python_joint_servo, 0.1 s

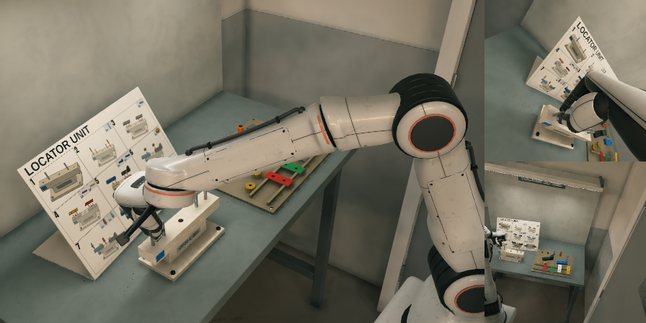R joints -36 18 98 -66 57 50, 640 260 120, 6 -26 -96, 99 -6 8, 0, tips 22 52 176, 23 75 179, 9 64 89, -14 61 80, -31 59 72. Torso joints 455. Camera -33 748 882, 52 -62 -58, -76 -65 0
arm.servo_j([-0.632, 0.306, 1.718, -1.148, 0.998, 0.866])
arm.gripper.move(0.000)
arm.move_thumb(0.022, 0.052, 0.176)
arm.move_index(0.023, 0.075, 0.179)
arm.move_middle(0.009, 0.064, 0.089)
arm.move_ring(-0.014, 0.061, 0.080)
arm.move_little(-0.031, 0.059, 0.072)
torso.move(0.455)

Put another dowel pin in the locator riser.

arm.servo_j([-0.632, 0.307, 1.721, -1.149, 0.996, 0.871])
arm.move_thumb(0.024, 0.063, 0.173)
arm.move_index(0.025, 0.064, 0.175)
arm.move_ring(-0.015, 0.061, 0.079)
arm.move_little(-0.030, 0.059, 0.072)
